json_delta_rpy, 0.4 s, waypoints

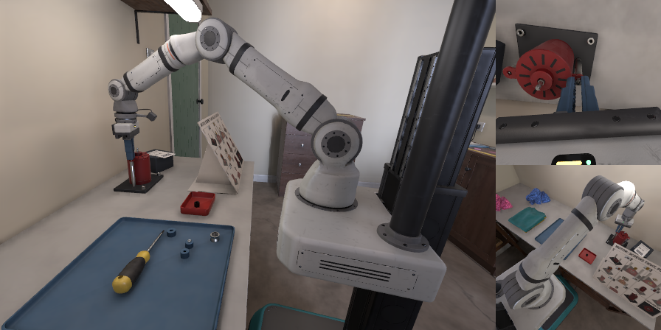R 733 -76 912, 0 0 -100, -37 93 0, 8. Base. Camera 156 613 1164, 19 -93 -31, -97 -22 6

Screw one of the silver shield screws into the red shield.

{"arm": {"position": {"x": 0.4, "y": 0.0, "z": 0.3}, "rotation": {"roll": 0.0, "pitch": 0.0, "yaw": 1.6}, "grip": 0.21}, "base": {"forward": 0.0, "left": 0.1, "turn_left": 0.0}}
